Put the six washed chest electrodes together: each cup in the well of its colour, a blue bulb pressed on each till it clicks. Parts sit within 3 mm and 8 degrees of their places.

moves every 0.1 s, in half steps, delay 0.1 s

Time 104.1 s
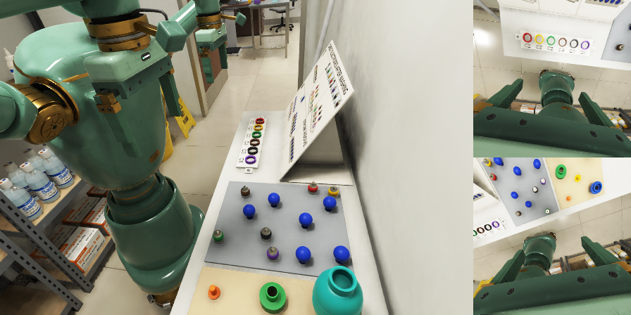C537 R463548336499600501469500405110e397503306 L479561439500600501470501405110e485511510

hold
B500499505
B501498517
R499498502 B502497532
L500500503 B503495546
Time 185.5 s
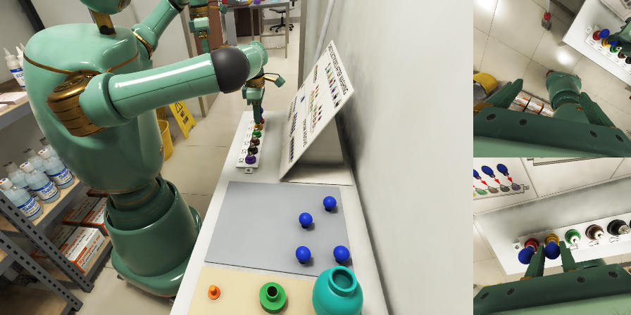C537 R506610449500600500480500402028e490539380 L465561495500600500511500401110e431519557

hold
hold
hold
hold
R498500499500500500515
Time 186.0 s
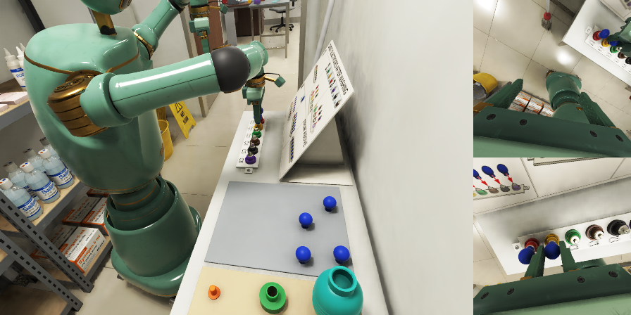C537 R506610449500600500481500402028e490539380 L465561495500600500511500401110e431519557

R498500499500500500510
hold
hold
R500496500
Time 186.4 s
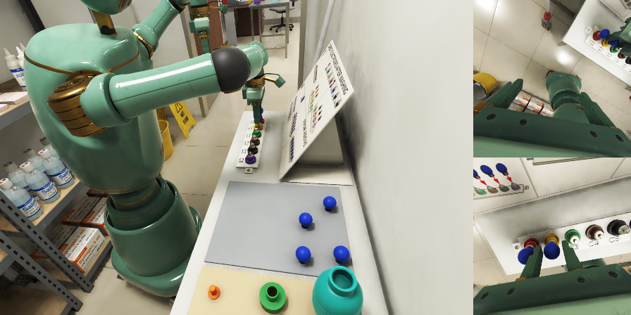C537 R506610449500600500481500402038e490539380 L465561495500600500511500401110e431519557

R500476500
R498452496
R498446482
R502452462500500500505
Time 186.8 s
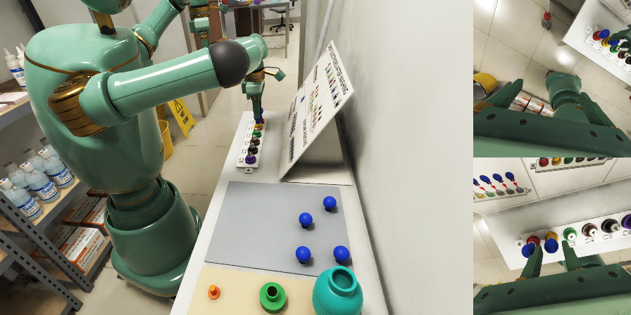C537 R506603448500600500481500402038e490536379 L465561495500600500511500401110e431519557

R505468435500504500500
R505486410500506500500
R506498396500506500500
R506504391499508502500
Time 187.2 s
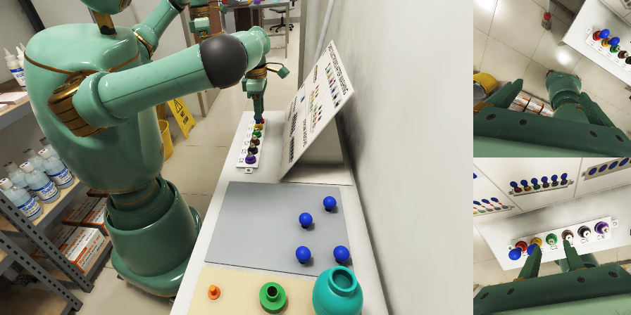C537 R508598432501600500478501403043e489531366 L465561495500600500511500401110e431519557

R508504390499508502500
R508504390499508502504
R506506389499510502500
R506506389499510502500
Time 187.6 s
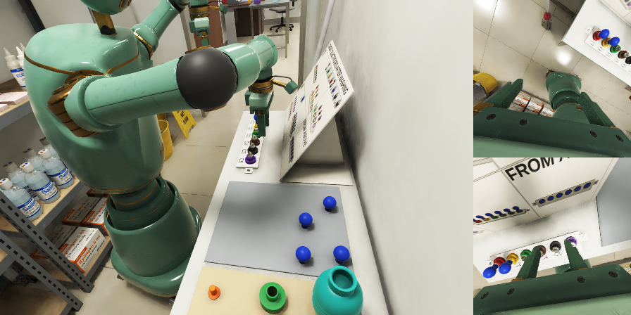C537 R509599408500600501472501404047e485531344 L465561495500600500511500401110e431519557

R508504390497510500500
R508504390498510499500
R510506389500510500500
R515506390499510502503
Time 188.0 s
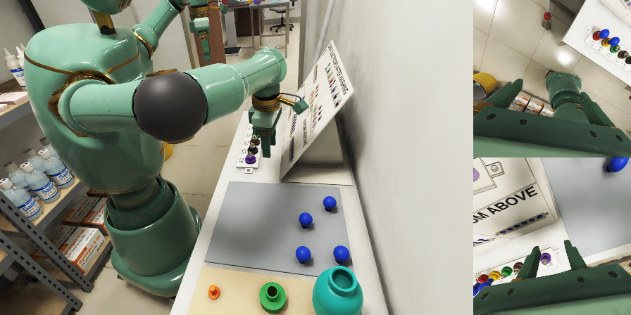C537 R511600384501600501464501407047e475532325 L465561495500600500511500401110e431519557

R530506396497510500500
R550506406497510500496
R570504420497510500500
R584504435498508499500
